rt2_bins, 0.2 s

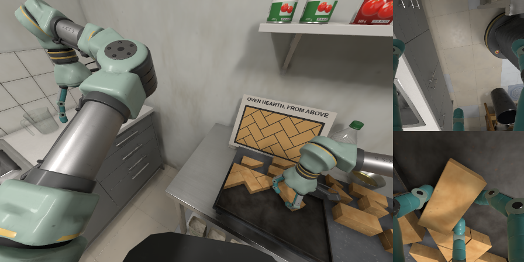R 421 -288 98, 0 0 -100, -41 91 0, 52, tips 0 -45 147, 26 15 146, -24 15 146. L 485 433 379, 0 0 -100, 0 -100 0, 142, tips 0 82 147, 71 -41 147, -71 -41 147. Base. Camera 112 11 625, 77 11 -63, 14 -99 0

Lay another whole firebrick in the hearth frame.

0 128 128 125 128 128 128 188 128 128 128 128 128 128 128 128 128 128 128 128 128 128 128 0 128 128 128 128 128 128 128 128 128 128 128 128
